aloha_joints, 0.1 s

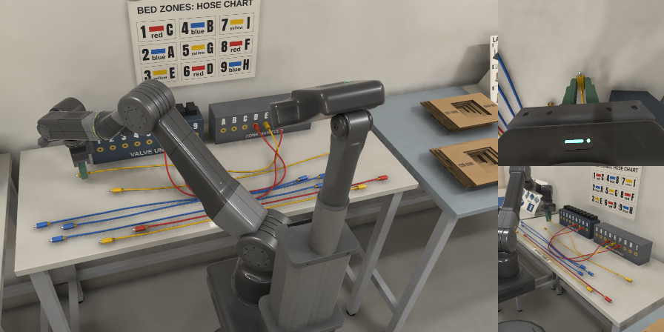R joints -46 55 54 0 71 -51, 556 423 37, 0 0 -100, 99 13 0, 15. Torso joints 405. Base. Camera -611 331 1006, 71 -28 -65, -33 -94 6
[-0.807, 0.952, 0.949, -0.003, 1.239, -0.888, 0.13, 0.405, 0.000, 0.000, 0.000]

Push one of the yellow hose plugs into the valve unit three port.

[-0.799, 0.916, 0.941, -0.003, 1.283, -0.866, 0.00, 0.405, 0.000, 0.000, 0.000]
